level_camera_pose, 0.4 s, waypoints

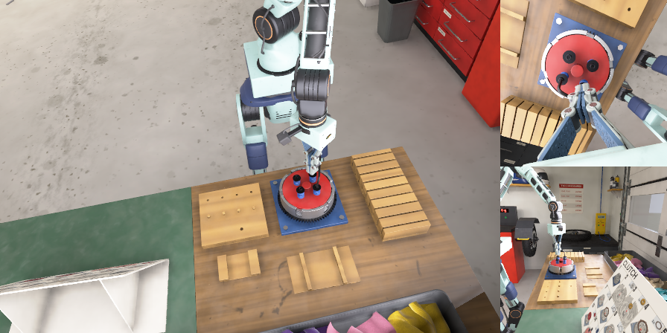R 71 767 598, 0 100 -1, -70 1 71, 0. Base. Camera 903, -10 77 62, 99 13 0
R518692400500600499430501571000 B500500500

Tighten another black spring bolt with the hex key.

R530692384500600499416500555000
